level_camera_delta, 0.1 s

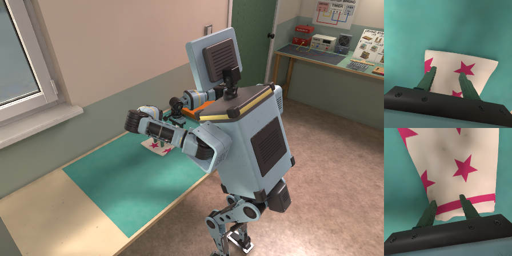R -113 1035 1406, 0 100 -1, -73 1 68, 55. L -227 1033 1286, 0 100 1, -73 0 68, 55. Base. Camera 1091, -1 58 81, 100 2 0

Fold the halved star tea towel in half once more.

R501508501 L500509499 B500500500
